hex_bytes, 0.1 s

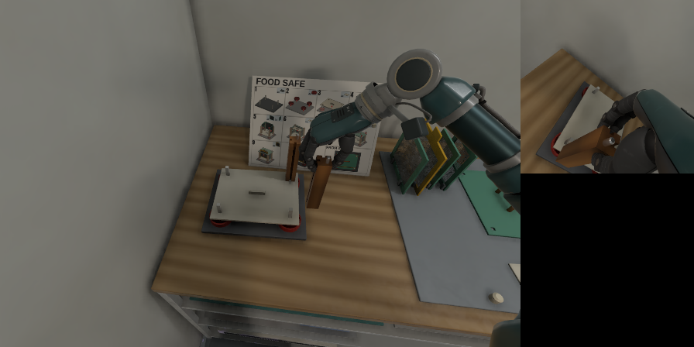R 130 382 356, 0 100 0, -100 0 8, 24, tips 15 26 124, 24 65 125, 7 65 125, -10 43 56, -22 41 51. Base. Head -8 49. Camera 656, 0 76 65, 100 0 0

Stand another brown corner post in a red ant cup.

7F586D80C800800800E7A800800800800800800800800800800800800800800800800800800800800
